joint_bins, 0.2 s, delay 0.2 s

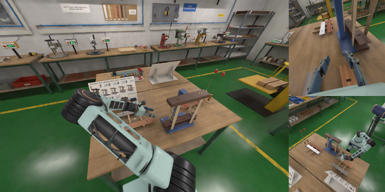R joints -46 62 -46 106 -20 40 -59, 491 -147 90, -1 -82 -57, -100 1 1, 60. Torso joints 429. Base. Head -20 39. Camera 1 106 717, 73 -26 -63, -33 -94 0

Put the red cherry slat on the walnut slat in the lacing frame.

149 133 128 117 123 120 120 110 128 128 128 128 128 128
